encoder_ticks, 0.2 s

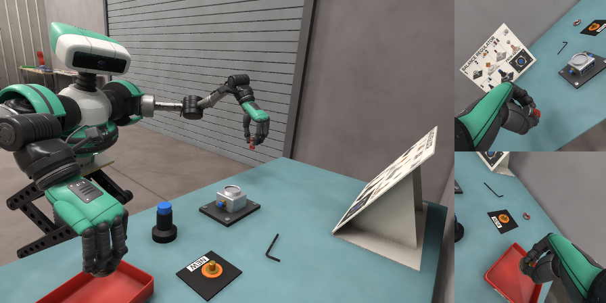R joints 81 81 -52 91 81 -69 8, 573 -475 94, 0 0 -100, 100 0 0, 4, tips 15 36 124, 21 52 125, 3 58 125, -13 50 122, -27 52 109. L joints 99 32 -57 75 70 -81 9, 675 132 153, 0 0 -100, -88 47 0, 15, tips 16 -30 125, 21 -59 125, 4 -60 126, -12 -53 122, -28 -55 109. Torso joints 155. Camera 849 -761 399, -27 91 -31, 95 31 7
2973,2965,1458,3078,2969,1262,2142,4,15,36,124,21,52,125,3,58,125,-13,50,122,-27,52,109,3171,2412,1394,2900,2849,1130,2156,15,16,-30,125,21,-59,125,4,-60,126,-12,-53,122,-28,-55,109,155

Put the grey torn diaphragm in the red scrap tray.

2934,2984,1444,3088,2976,1315,2141,0,14,41,123,21,51,124,4,55,124,-13,50,122,-27,52,109,3172,2412,1394,2901,2849,1130,2156,0,15,-39,122,21,-55,124,5,-55,124,-12,-53,122,-28,-55,109,155
